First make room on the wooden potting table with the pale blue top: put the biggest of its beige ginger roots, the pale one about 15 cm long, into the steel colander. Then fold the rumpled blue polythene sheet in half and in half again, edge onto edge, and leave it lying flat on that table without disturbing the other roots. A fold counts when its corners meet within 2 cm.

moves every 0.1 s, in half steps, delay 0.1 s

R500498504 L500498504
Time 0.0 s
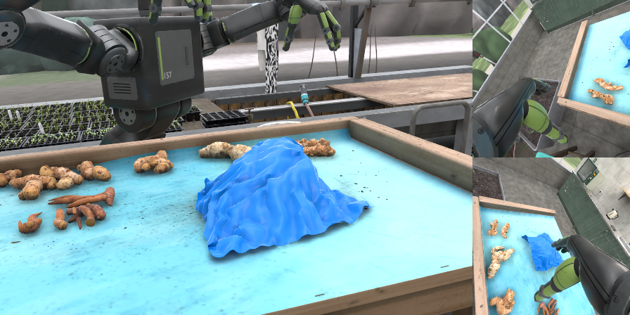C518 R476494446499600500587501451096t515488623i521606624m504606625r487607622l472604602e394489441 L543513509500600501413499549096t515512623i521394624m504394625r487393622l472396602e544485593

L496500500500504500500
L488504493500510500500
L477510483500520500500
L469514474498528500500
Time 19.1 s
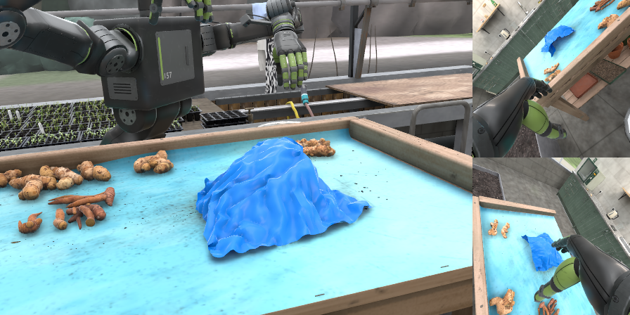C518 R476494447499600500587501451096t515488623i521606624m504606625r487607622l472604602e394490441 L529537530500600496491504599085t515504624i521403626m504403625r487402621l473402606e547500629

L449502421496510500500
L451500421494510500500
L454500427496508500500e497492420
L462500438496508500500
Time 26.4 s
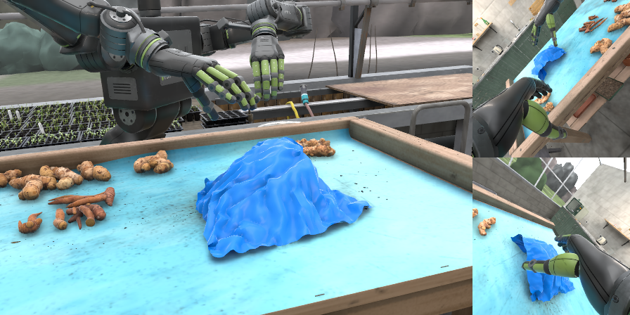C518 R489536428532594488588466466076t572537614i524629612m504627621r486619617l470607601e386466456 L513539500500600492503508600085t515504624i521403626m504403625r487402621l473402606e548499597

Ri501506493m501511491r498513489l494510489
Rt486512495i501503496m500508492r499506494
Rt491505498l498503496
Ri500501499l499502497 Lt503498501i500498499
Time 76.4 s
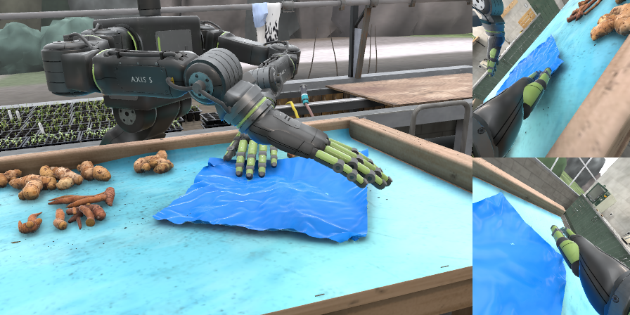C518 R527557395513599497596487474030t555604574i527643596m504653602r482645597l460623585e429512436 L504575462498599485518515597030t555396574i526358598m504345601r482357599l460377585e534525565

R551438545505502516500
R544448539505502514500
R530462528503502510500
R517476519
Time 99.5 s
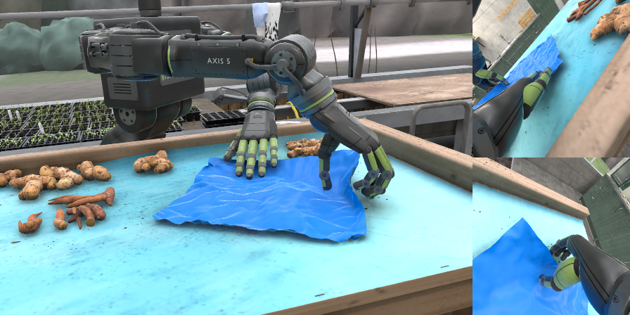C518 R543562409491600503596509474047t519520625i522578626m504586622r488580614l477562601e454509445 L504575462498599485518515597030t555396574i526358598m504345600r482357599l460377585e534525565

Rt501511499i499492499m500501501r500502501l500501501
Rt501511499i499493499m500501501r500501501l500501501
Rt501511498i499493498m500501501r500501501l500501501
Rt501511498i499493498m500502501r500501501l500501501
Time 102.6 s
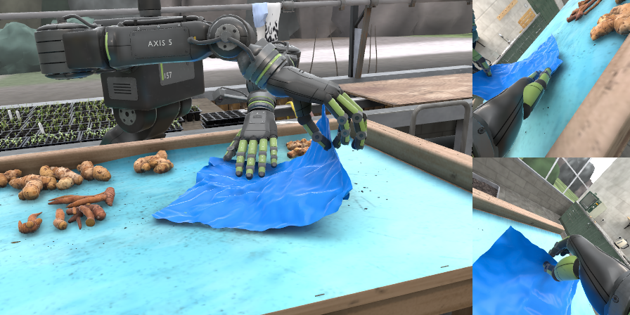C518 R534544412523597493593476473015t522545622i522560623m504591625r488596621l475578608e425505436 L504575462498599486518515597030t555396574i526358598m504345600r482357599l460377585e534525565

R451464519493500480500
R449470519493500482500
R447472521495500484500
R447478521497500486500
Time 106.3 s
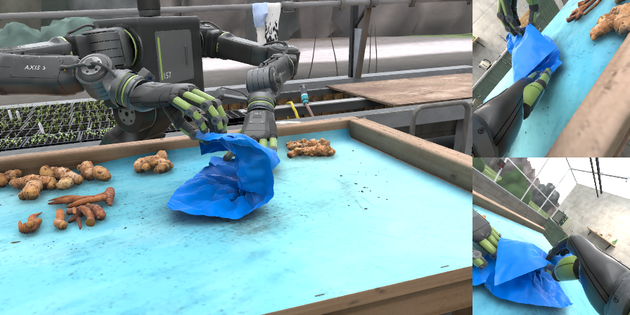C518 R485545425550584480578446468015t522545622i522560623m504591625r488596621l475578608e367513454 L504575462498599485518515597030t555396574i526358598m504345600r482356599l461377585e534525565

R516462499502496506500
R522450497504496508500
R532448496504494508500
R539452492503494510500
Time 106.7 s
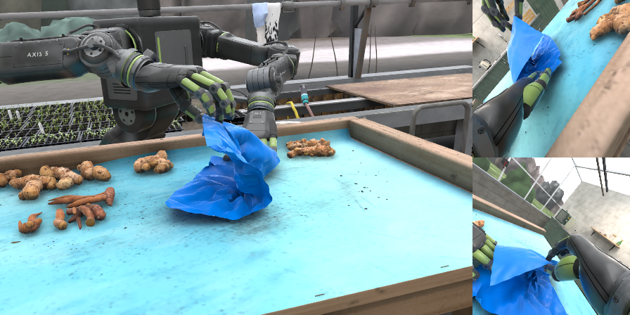C518 R489536424546587483581451470015t522545622i522560623m504591625r488596621l475578608e370511451 L504575462498599485518515597030t555396574i526358598m504345600r482356599l461377584e534525565

R547460491505494510500
R551466489505494512500
R555476487505494514500
R559484485505496514500i499494498
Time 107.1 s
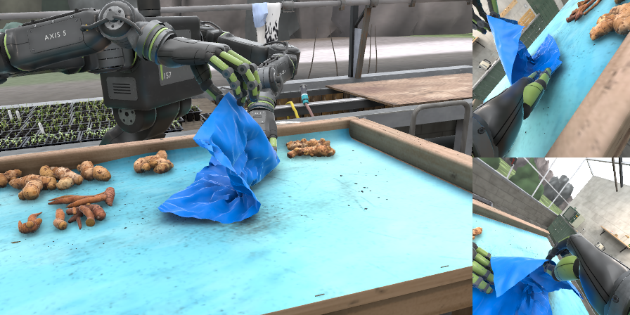C518 R499529421539591488587459472015t522545622i522560623m504591625r488596621l475578608e383509443 L504575462498599485518515597030t555396574i526358598m504345600r482356599l461377585e534525565

R561492486505498516500
R559498485505498516500e584482477
R559506483505498516500e579482483
R557512483505500516500
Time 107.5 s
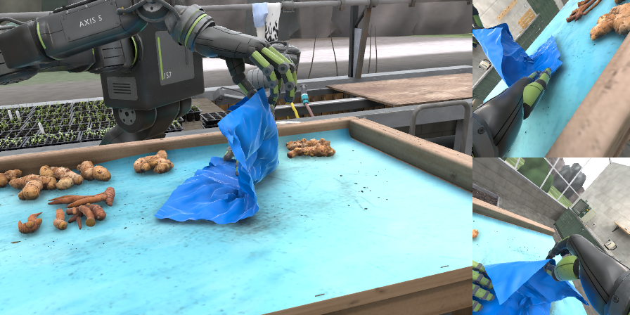C518 R512528418527596493592472473015t522545622i522559623m504591625r488596621l475578608e400506437 L504575462498599485518515597030t555396574i526358598m504345600r482356599l461377585e534525565

R555518485505500516500
R553520485505500516500
R551528487503500516500i499494498
R549532489503500516500
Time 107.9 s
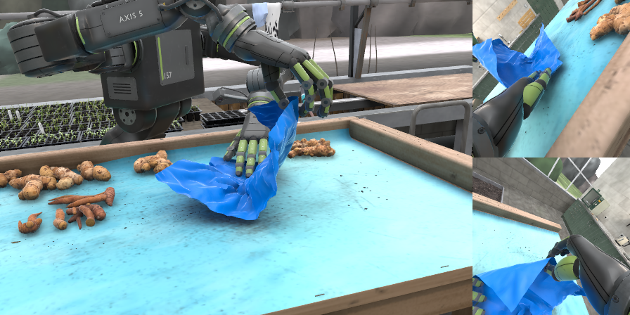C518 R524533414515599497595485472015t522545622i522559623m504591625r488596621l475578608e417503436 L504575462498599485518515597030t555396574i526358598m504345600r482356599l461377585e534525565

R547536489503500514500
R543538489503500514500
R539544490503500512500
R535546492503500512500
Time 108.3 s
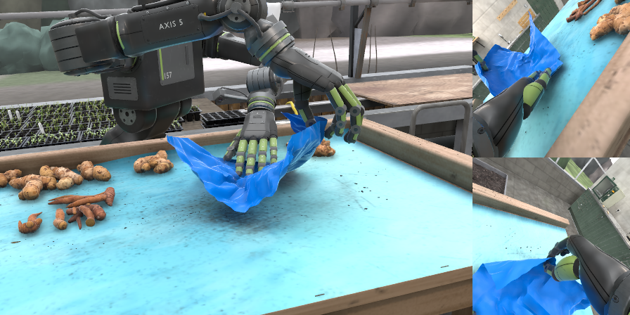C518 R533542412503600500596497473015t522545622i521559623m504591625r488596621l475578608e433504437 L504575462498599485518515597030t555396574i526358598m504345600r482356599l461377585e534525565

R531550492503502512500
R528550494503502510500
R522554497502500508500i500493498e549514519 Le496500496
R516552499502500506500
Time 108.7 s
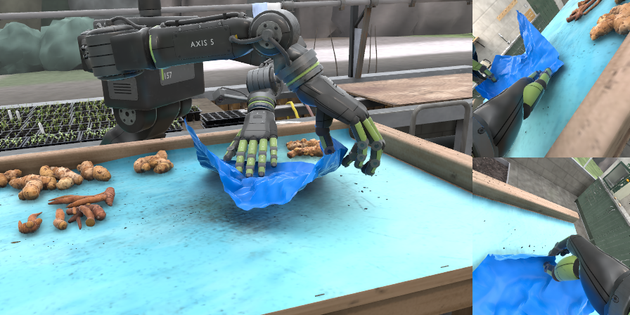C518 R540553410495600503596506472015t522545622i521559623m504591625r488596621l475578608e447507441 L504575462498599485518515597030t555396574i526358598m504345600r482357599l461377585e534525565

R510538499500500504500
R506526500500500502500i499493497
R502510502
hold
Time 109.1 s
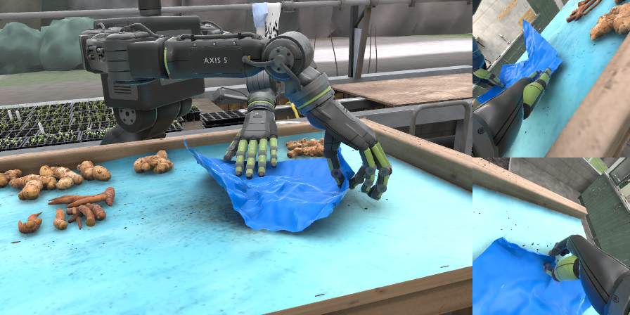C518 R542561409491600503596509472015t522544622i522558623m504591625r488596621l475578608e453510444 L504575462498599485518515597030t555396574i526358598m504345600r482357599l461377585e534525565

R500496502
hold
hold
hold
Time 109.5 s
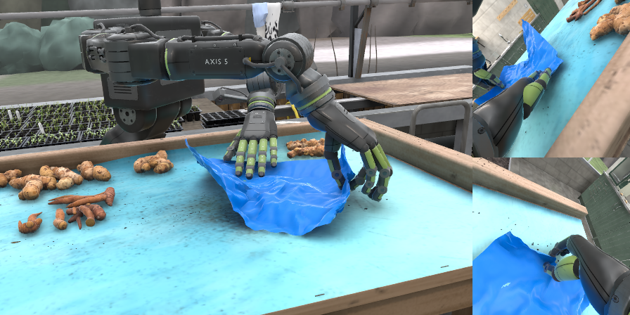C518 R542561409492600503596509472015t522544622i521558623m504591625r488596621l475578608e453510444 L504575462498599485518515597030t555396574i526358598m504345600r482357599l461377585e534525565

hold
Rt499493502i499497500
Rt500492501i499507502
Rt500492501
Rt500492501
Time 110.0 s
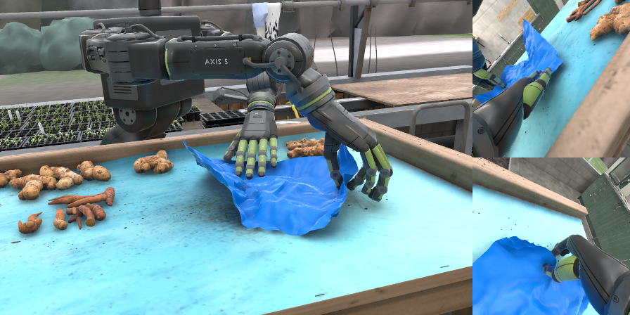C518 R542561409492600503596509472020t521539623i521558623m504591625r488596621l475578608e453510444 L504575462498599485518515597030t555396574i526358598m504345600r482357599l461377585e534525565

Rt499491501i500506501l500501500
Rt499491501i501506501
Rt499491501
Rt499493500
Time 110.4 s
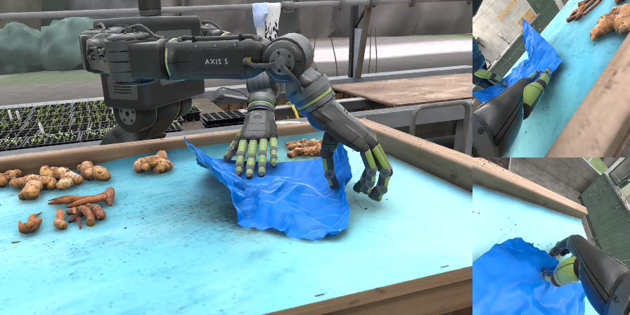C518 R542561409492600503596509472035t521529624i521569625m504591625r488596621l475579608e453510444 L504575462498599485518515597030t555396574i526358598m504345600r482357599l461377585e534525565

Ri500501500
hold
Rt500499500
hold
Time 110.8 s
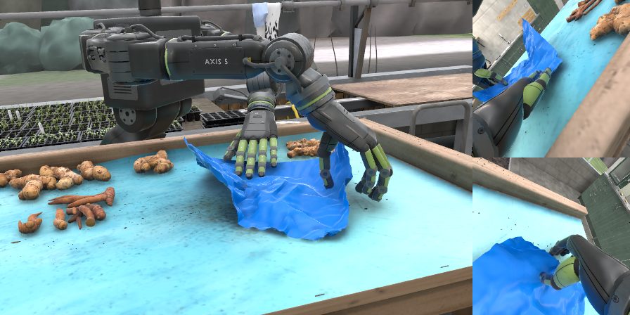C518 R542561409492600503596509472043t520522625i521571625m504591625r488596621l475579608e453510444 L504575462498599485518515597030t555396574i526358598m504345600r482357599l461377585e534525565

hold
R498496504
R498488504
R498476504
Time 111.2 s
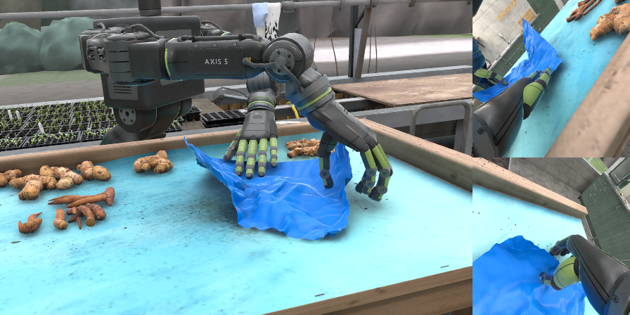C518 R542561409492600503596509472044t520522625i521571625m504591625r488596621l475579608e453510444 L504575462498599485518515597030t555396574i526358598m504345600r482357599l461377585e534525565

R496460504
R492448506500498500500
R482440507498492500500
R473438508498488498500
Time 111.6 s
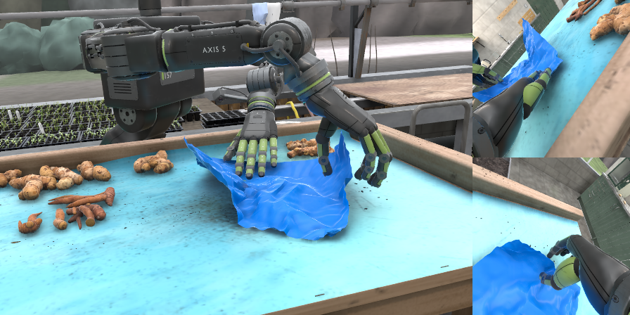C518 R541554409492600503596509473044t520522625i521571625m504591625r488596621l475579608e452507443 L504575462497599485518515597030t555396574i526358598m504345600r482357599l461377585e534525565

R466440506500484496500
R464446506500482496500
R472458506500486496500
R482472505500492498500
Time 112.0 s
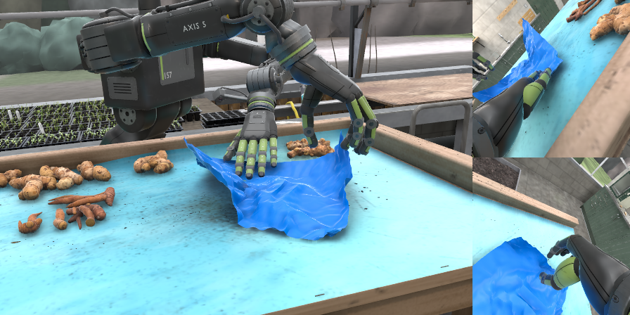C518 R535542410494600502598506483044t520522625i521571625m504591625r488596621l475579608e444503441 L504575462498599485518515597030t555396574i526358598m504345600r482357599l461377585e534525565

R492486504500496500500
hold
hold
Ri500501500
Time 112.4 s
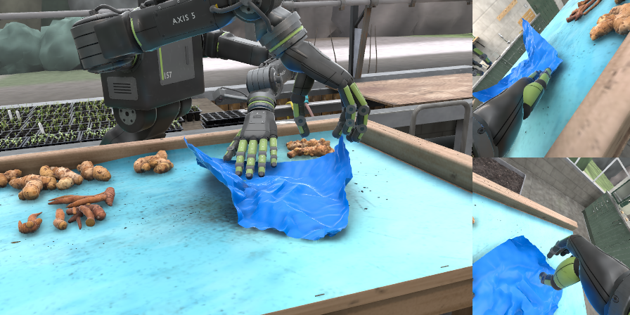C518 R533539410495600501599505487044t520522625i521571625m504591625r488596621l475579608e442503440 L504575462498599485518515597030t555396574i526358598m504345600r482357599l461377585e534525565

Rt514507500i500511501m500504501r500501500
Rt539527490i502535497m500517501r499509499l499504500
Rt547548474i504558482m500539494r498519496l495513498
Rt529560460i505554474m501547485r496537485l490529490
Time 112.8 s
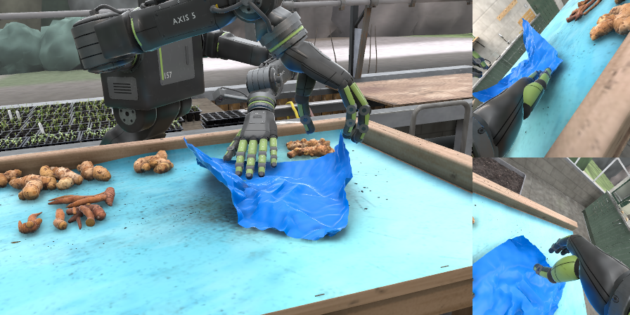C518 R533539410495600501599506487047t550538620i522597625m504603626r487602621l475582608e442503440 L504575462498599485518515597030t555396574i526358598m504345600r482357599l461377585e534525565

Rt494557459i503529481m501536482r496532484l488532483
Rt485536473i501510491m501516488r497519487l490526481
Rt490514489i501506493m500509491r499510491
Rt495503499m500507493r499508492l498507493
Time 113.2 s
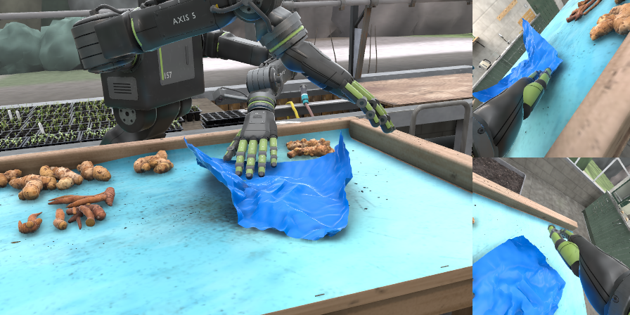C518 R533539410495600501599506487025t559602575i526639602m505647608r483638604l461619590e442503440 L504575462498599485518515597030t555396574i526358598m504345600r482357599l461377585e534525565

R496498504t497501500
R488500505
R476504507e472498492
R453510509500498500500
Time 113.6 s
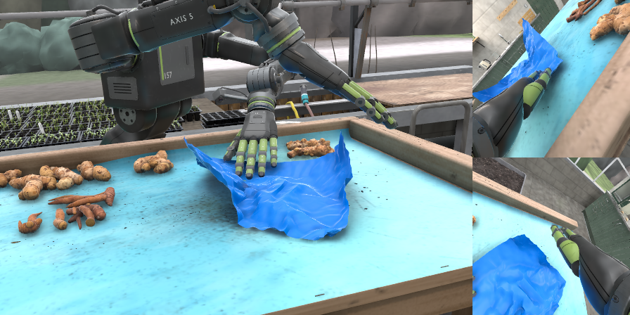C518 R531539410495600501599506487029t556604574i527643597m505653602r482645597l460623585e441503439 L504575462497599485518515597030t555396574i526358598m504345600r482357599l461377585e534525565

R433516510
R417524511500496500500
R409526515
R411528515500496500500
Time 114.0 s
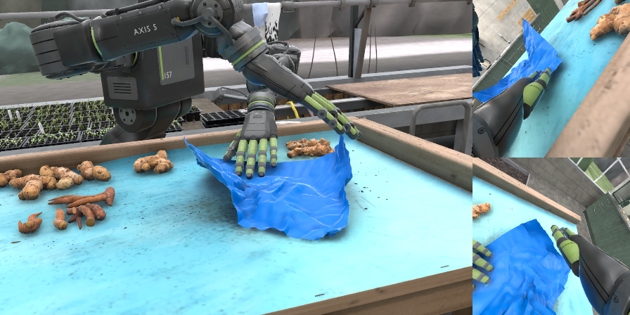C518 R516544412495600501599505489029t555604574i527643597m505653602r482645597l460623585e426505436 L504575462498599485518515597030t555396574i526358598m504345600r482357599l461377585e534525565

R419528515
R431534514500498498500
R439540514
R443544515500500498500
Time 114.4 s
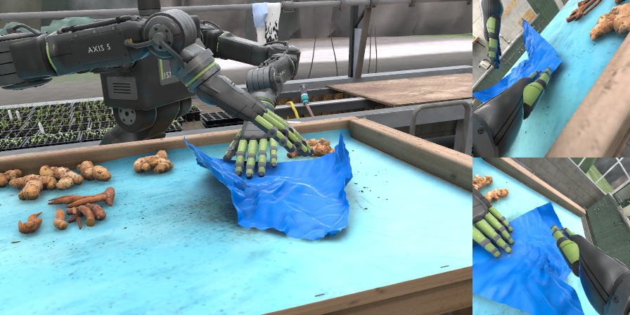C518 R500552414496600501600504491029t555604574i527643597m505653602r482645597l460623585e407508436 L504575462498599485518515597030t555396574i526358598m504345600r482357599l461377585e534525565

R445544515500500496500
R447542513498500496500
R451540513498500496500
R461538512500500496500
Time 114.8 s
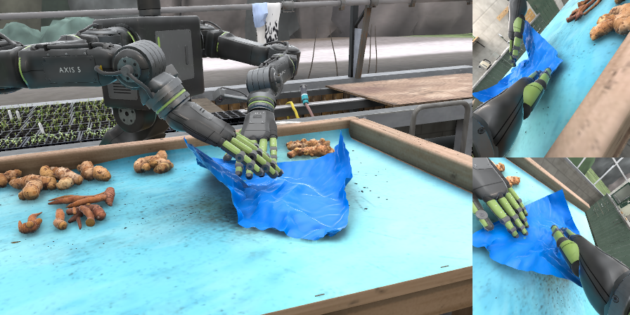C518 R488561416499600500600501491029t555604574i527643597m505653602r482645597l460623585e393510439 L504575462498599485518515597030t555396574i526358598m504345600r482357599l461377585e534525565

R471534510500500496500
R477532509
R480530507500500498500
R480526495500500496500
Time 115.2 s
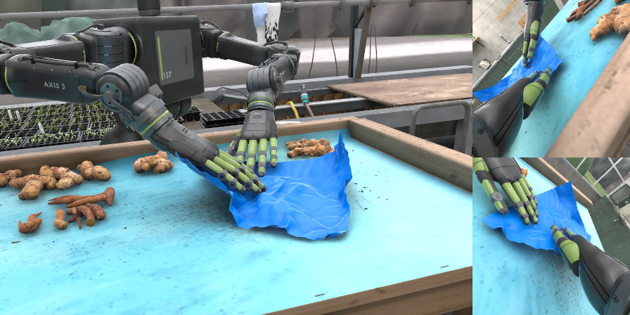C518 R482570418501600500600499491029t555604574i527643597m505653602r482645597l460623585e386511442 L504575462498599485518515597030t555396574i526358598m504345600r482357599l461377585e534525565

R481518483500502496500
R484510469
R486504461500504502500
R487500457500506502500m497498502
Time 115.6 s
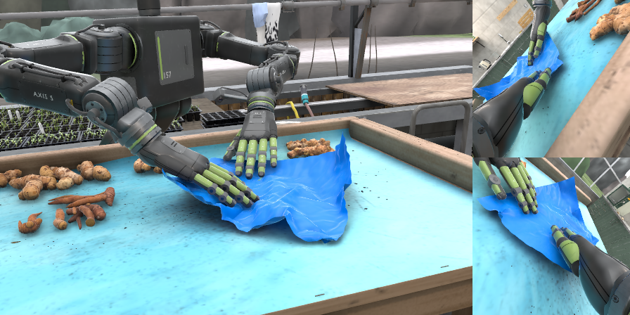C518 R479573413504600500599496490030t555604574i527643597m508655600r482645597l460623585e384511443 L504575462498599486518515597030t555396574i526358598m504345600r482356599l461377585e534525565

R487500457m496498503
R487498455500506502500m493497504
R487498455500506502500m492497504
R487498457500506502500m491496505
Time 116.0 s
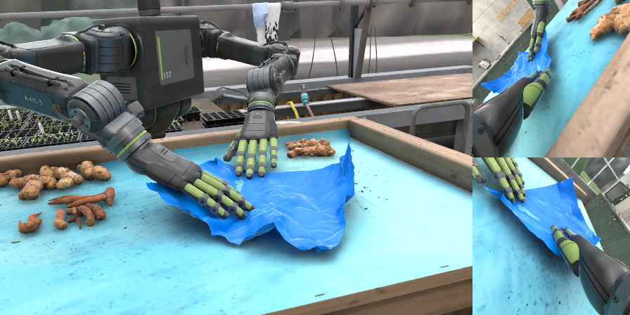C518 R477573403504600500599496488030t555604574i527643597m509655600r482645597l460623585e386511442 L504575462498599486518515597030t555396574i526357598m504345600r482356599l461377585e534525565

R489500457500506502500
R490500463500506502500m492495505
R491500475 Li500501502r501501502
R495500488 Li500502503r501502502
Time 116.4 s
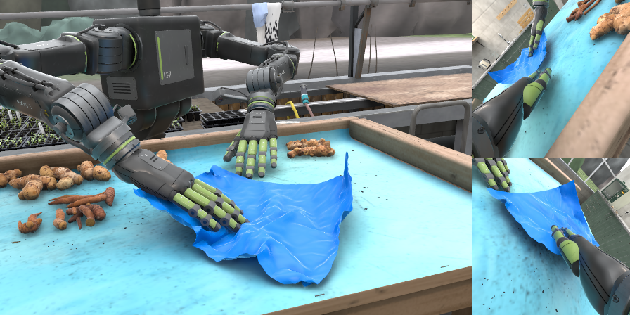C518 R475573395505600500599495485030t555604574i527643597m502654601r482645597l460623585e388512441 L504576462498599486518514597030t555396574i526358598m504345600r482356599l461377585e534525565

Rm498495505 Li500503504r502503503
Rm499496505r501499501 Li500501500
Rm500496505 Li501497496r501503503
hold
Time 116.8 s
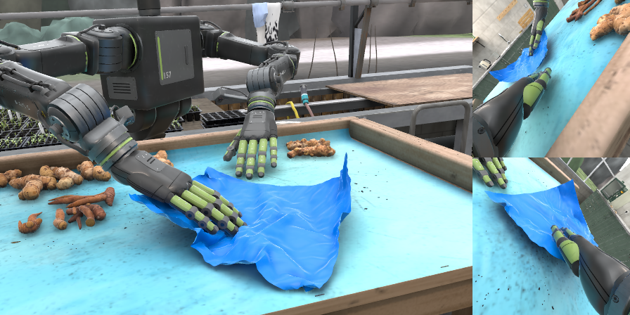C518 R474573393505600499599495485030t555604574i527643597m501654601r482645597l460623585e389512441 L504575462498599485518515597029t555396574i526359600m504345601r483358600l461377585e534525565

Rm500496504 Lr500502502
Rm501496504 Li501497496r500501501
Li500497496r499501501
Rm501496504 Li500498497
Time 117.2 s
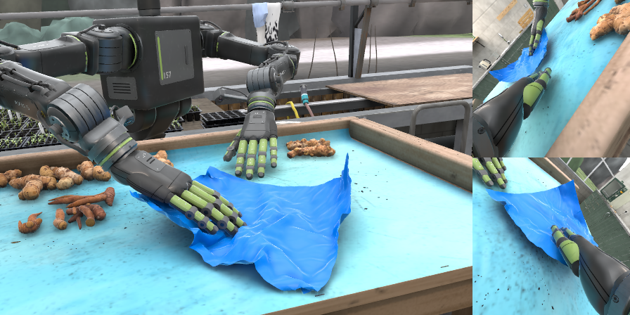C518 R474573393505600499599495484029t555604574i527643597m503654601r482644598l460623585e389512441 L504575462498599486518515597031t555396574i527356597m504345601r483357600l461377585e534525565

Rm501496505 Lr499501501
Rm502496505 Lr499501501
Rm502495505
Li500496496
Lr500501502
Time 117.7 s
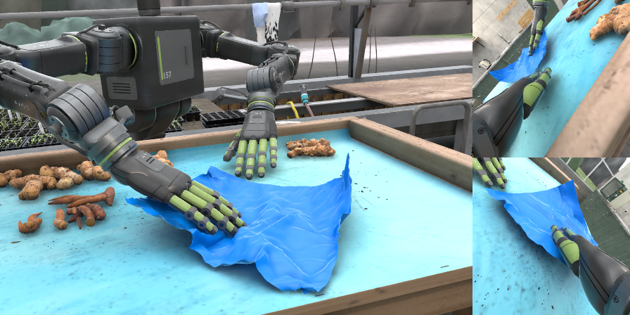C518 R474573393505600499599495484029t555604574i527643597m503654602r483644598l460623585e389512441 L504575462498599486518515597030t555396574i527357598m504345601r482357600l461377585e534525565

Rm502495505
Rm502495506 Li500503504r501502502
Rm502494506 Lr501498498
Rm502495506 Li500504504r501497496
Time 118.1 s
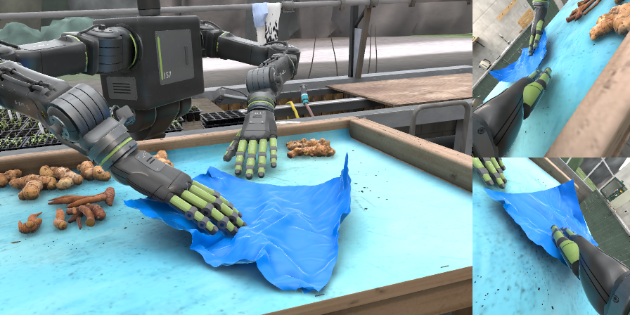C518 R474573393505600499599495484029t555604574i527643597m504653602r483644598l460623585e389512441 L504575462498599486518515597031t555396574i527356596m504345601r483357600l461377585e534525565

R500502506m502495505 Li499500500r500497495
Li500499499r499497496
R500502506502500504500 Li500501501
Rm502495506 Li500501500r499497497
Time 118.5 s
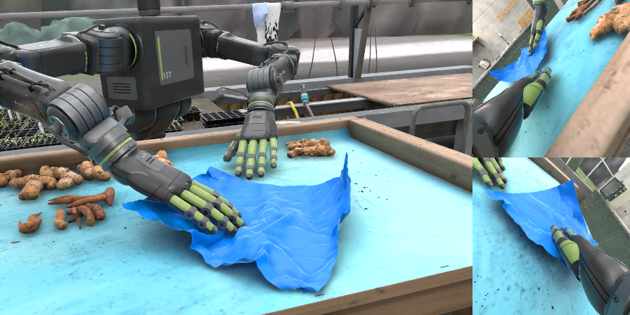C518 R474573393505600499599495484029t555604574i527643597m504653602r483644598l460623585e389512441 L504576462498599486518514597031t555396574i526356597m504345600r483354597l461377585e534525565

Li500501501r500500499
Li500503503r500502502
Rm501495505 Li500502503r500504505
Li500502503
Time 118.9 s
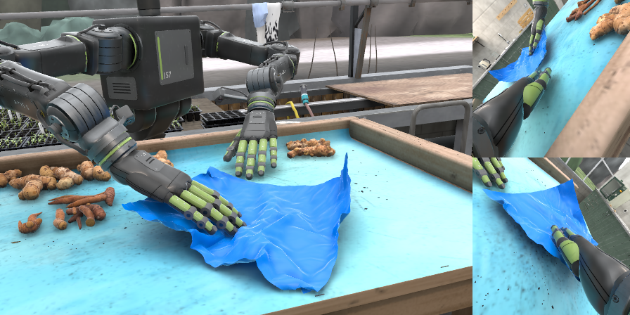C518 R474573393505600500598495483029t555604574i527643597m505653602r483644598l460623585e389512441 L504575462498599486518514597030t555396574i526358598m504345600r482354596l461377585e534525565

Li500503503
Li500499499r500501501
Li500497496r500499498
Li500497496r500497496
Li500497496r501498497
